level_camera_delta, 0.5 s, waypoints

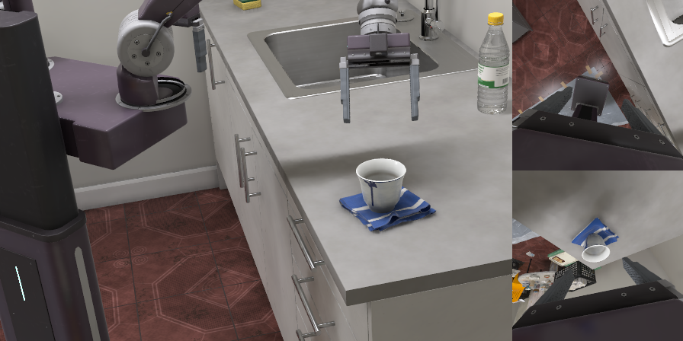R 168 626 1398, -7 75 -66, 99 -1 -12, 108. L -231 659 1847, 0 100 0, 83 0 -55, 110. Camera 787, -4 46 89, 100 9 0

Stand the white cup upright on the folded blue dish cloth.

done
